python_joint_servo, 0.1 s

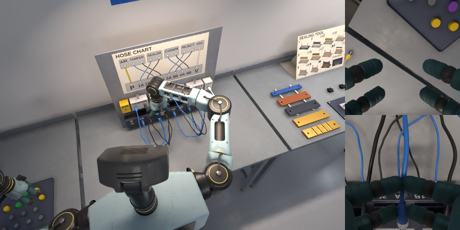R joints 96 34 -97 81 95 -87 -44, 545 -163 207, 0 0 -100, 0 100 0, 0, tips 19 -6 108, 19 7 108, -19 12 108, -19 -12 107. L joints 75 111 -74 118 101 -83 -132, 331 462 221, 9 -12 -99, 76 65 -1, 40, tips 19 28 113, 19 -28 113, -19 -28 112, -19 28 112. Torso joints 789. Base. Camera -133 -38 1115, 58 -17 -80, -32 -95 -4
right.servo_j([1.677, 0.589, -1.689, 1.408, 1.665, -1.527, -0.760])
right.gripper.move(0.000)
right.move_thumb(0.019, -0.006, 0.108)
right.move_index(0.019, 0.007, 0.108)
right.move_middle(-0.019, 0.012, 0.108)
right.move_ring(-0.019, -0.012, 0.107)
left.servo_j([1.305, 1.933, -1.293, 2.067, 1.767, -1.443, -2.300])
left.gripper.move(0.040)
left.move_thumb(0.019, 0.028, 0.113)
left.move_index(0.019, -0.028, 0.113)
left.move_middle(-0.019, -0.028, 0.112)
left.move_ring(-0.019, 0.028, 0.112)
torso.move(0.789)
base.move(0.000, 0.000, 0.000)

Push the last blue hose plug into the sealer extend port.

right.servo_j([1.647, 0.506, -1.684, 1.229, 1.644, -1.504, -0.870])
right.move_thumb(0.019, 0.001, 0.102)
right.move_index(0.019, -0.004, 0.098)
right.move_middle(-0.019, 0.001, 0.099)
right.move_ring(-0.019, -0.001, 0.100)
left.servo_j([1.306, 1.935, -1.293, 2.068, 1.769, -1.444, -2.301])
left.gripper.move(0.041)
left.move_thumb(0.019, 0.028, 0.112)
left.move_index(0.019, -0.028, 0.112)
